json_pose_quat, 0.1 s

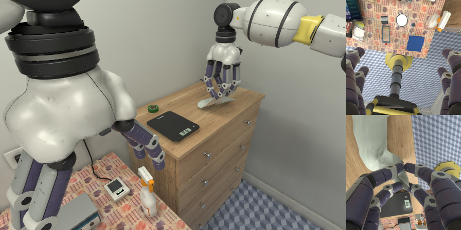R 872 -546 1091, -4 0 -100, -100 0 3, 0, tips 30 -10 235, 29 14 235, -29 8 236, -29 -15 235. L 563 99 1182, 0 0 -100, 32 -95 0, 202, tips 29 117 235, 29 -117 234, -29 -117 234, -29 117 234. Camera 308 116 1485, 71 -47 -52, -57 -82 -2
{"right": {"position": [0.872, -0.546, 1.091], "rotation": [0.014, 0.705, -0.709, -0.011], "gripper": 0.000, "thumb": [0.030, -0.010, 0.235], "index": [0.029, 0.014, 0.235], "middle": [-0.029, 0.008, 0.236], "ring": [-0.029, -0.015, 0.235]}, "left": {"position": [0.563, 0.099, 1.182], "rotation": [0.001, 0.987, 0.161, -0.001], "gripper": 0.202, "thumb": [0.029, 0.117, 0.235], "index": [0.029, -0.117, 0.234], "middle": [-0.029, -0.117, 0.234], "ring": [-0.029, 0.117, 0.234]}}

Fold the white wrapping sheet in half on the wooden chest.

{"right": {"position": [0.850, -0.535, 1.121], "rotation": [0.016, 0.708, -0.706, -0.016], "thumb": [0.030, 0.005, 0.227], "index": [0.029, -0.009, 0.224], "middle": [-0.029, -0.016, 0.224], "ring": [-0.029, 0.008, 0.225]}, "left": {"rotation": [0.000, 0.987, 0.161, 0.000]}}
